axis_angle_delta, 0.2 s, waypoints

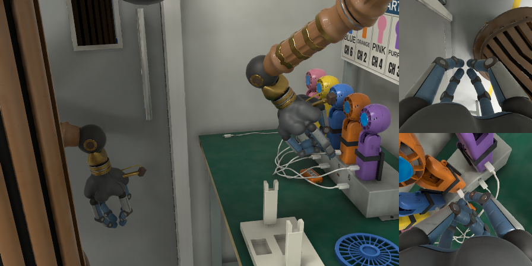R 651 -123 910, 50 -36 -78, -73 31 -61, 0, tips 0 35 115, 12 -3 179, -1 -7 139, -9 -3 179. L 205 281 670, 16 0 -99, 34 -94 6, 16, tips 0 18 179, 18 0 178, 0 -18 179, -17 0 178. Base. Camera -193 -755 1386, 52 76 -38, 81 -58 -4

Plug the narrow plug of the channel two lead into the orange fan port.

right position: 0.4 -0.1 0.0; rotation: -0.90 0.43 0.00 5.9; thumb: 0.0 -0.1 0.7; index: -0.6 -0.2 -0.3; middle: 0.1 -0.6 -0.9; ring: 0.4 -0.3 -0.2
left position: 0.0 0.0 0.0; rotation: 0.91 0.42 0.02 0.1; gripper: 1.6; thumb: 0.0 0.0 0.0; index: 0.0 0.0 0.0; middle: 0.0 0.0 0.0; ring: 0.0 0.0 0.0
base: 0.0 0.0 0.0
